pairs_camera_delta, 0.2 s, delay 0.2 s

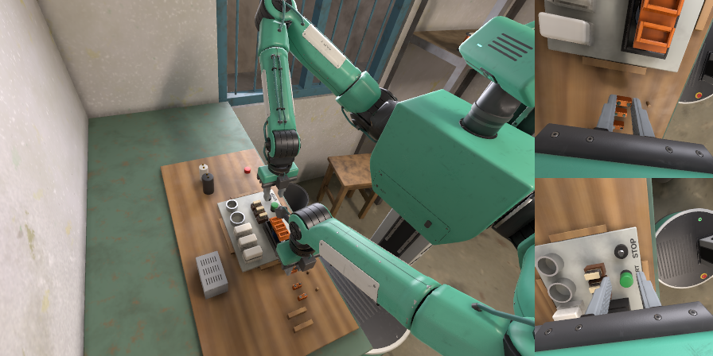R 20 54 856, -11 68 72, 91 -22 34, 39. L 69 239 714, -10 69 72, 91 -22 34, 23. Base. Camera 725, 11 -69 -71

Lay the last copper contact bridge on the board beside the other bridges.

R: position x=+8 y=+11 z=-8 rotation rx=-0.6 ry=+0.1 rz=+0.0 | L: position x=+1 y=+12 z=+3 rotation rx=-0.2 ry=-0.1 rz=+0.0 grip=-6 | base forward=+0 left=+0 turn_left=+0.0
